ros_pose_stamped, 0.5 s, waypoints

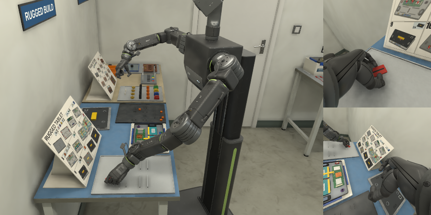R 402 -376 302, -13 28 -95, 91 42 0, 30, tips 13 10 91, 13 69 91, 6 37 62, -9 34 55, -18 33 50. L 578 140 4, 34 -38 -86, -75 -66 0, 12, tips 15 -21 91, 15 -55 92, 6 -37 57, -8 -33 51, -17 -33 47. Base. Camera 661 1101 875, -29 -84 -46, -95 31 3
right_pose: {position: {x: 0.4018, y: -0.3765, z: 0.3023}, orientation: {x: -0.530, y: -0.833, z: -0.086, w: 0.133}}
right_gripper: {position: 0.0302}
right_thumb: {thumb_x: 0.0130, thumb_y: 0.0099, thumb_z: 0.0907}
right_index: {index_x: 0.0131, index_y: 0.0687, index_z: 0.0912}
right_middle: {middle_x: 0.0056, middle_y: 0.0366, middle_z: 0.0620}
right_ring: {ring_x: -0.0087, ring_y: 0.0339, ring_z: 0.0553}
right_little: {little_x: -0.0179, little_y: 0.0329, little_z: 0.0499}
left_pose: {position: {x: 0.5775, y: 0.1399, z: 0.0039}, orientation: {x: 0.879, y: -0.395, z: 0.244, w: 0.108}}
left_gripper: {position: 0.0121}
left_thumb: {thumb_x: 0.0146, thumb_y: -0.0213, thumb_z: 0.0908}
left_index: {index_x: 0.0146, index_y: -0.0553, index_z: 0.0915}
left_middle: {middle_x: 0.0057, middle_y: -0.0367, middle_z: 0.0570}
left_ring: {ring_x: -0.0079, ring_y: -0.0335, ring_z: 0.0513}
left_little: {little_x: -0.0174, little_y: -0.0331, little_z: 0.0467}
base: {forward: 0.0000, left: 0.0000, turn_left: 0.000}

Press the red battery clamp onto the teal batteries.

right_pose: {position: {x: 0.4018, y: -0.3764, z: 0.3024}, orientation: {x: -0.531, y: -0.833, z: -0.085, w: 0.132}}
right_gripper: {position: 0.0301}
right_thumb: {thumb_x: 0.0130, thumb_y: 0.0095, thumb_z: 0.0904}
right_index: {index_x: 0.0131, index_y: 0.0688, index_z: 0.0912}
right_middle: {middle_x: 0.0056, middle_y: 0.0366, middle_z: 0.0613}
right_ring: {ring_x: -0.0087, ring_y: 0.0338, ring_z: 0.0551}
right_little: {little_x: -0.0177, little_y: 0.0327, little_z: 0.0503}
left_pose: {position: {x: 0.5644, y: 0.1286, z: 0.0398}, orientation: {x: 0.858, y: -0.439, z: 0.239, w: 0.121}}
left_gripper: {position: 0.0082}
left_thumb: {thumb_x: 0.0137, thumb_y: -0.0233, thumb_z: 0.0898}
left_index: {index_x: 0.0148, index_y: -0.0505, index_z: 0.0897}
left_middle: {middle_x: 0.0052, middle_y: -0.0367, middle_z: 0.0566}
left_ring: {ring_x: -0.0089, ring_y: -0.0351, ring_z: 0.0501}
left_little: {little_x: -0.0174, little_y: -0.0341, little_z: 0.0452}
base: {forward: 0.0001, left: 0.0000, turn_left: 0.000}
